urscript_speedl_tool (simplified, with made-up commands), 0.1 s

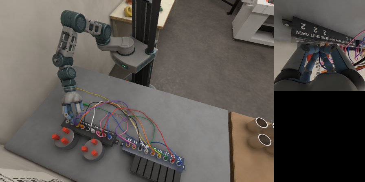R -332 721 288, 18 57 -80, 77 -59 -25, 8, tips 0 -13 158, 13 0 158, 0 14 159, -15 0 158. Base. Camera 806, 2 83 56, 100 -2 0

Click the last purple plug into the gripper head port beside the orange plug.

speedl(in_tool([0.009, -0.009, 0.009, 0.00, 0.00, 0.00]), a=5)
rq_move(255)
set_thumb([0.000, 0.000, 0.000])
set_index([0.000, 0.000, 0.000])
set_middle([0.000, 0.000, -0.010])
set_ring([0.000, 0.000, -0.010])
set_base([0.000, 0.000, 0.00])
